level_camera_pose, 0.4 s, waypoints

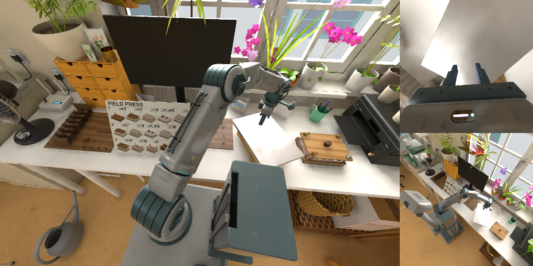R 336 620 561, 0 100 0, -50 0 -87, 42. Base. Head -80 53. Camera 773, 0 80 61, 100 0 0
R584655390500600500450500413042 B500500500 E500500

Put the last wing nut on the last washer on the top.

B534500497
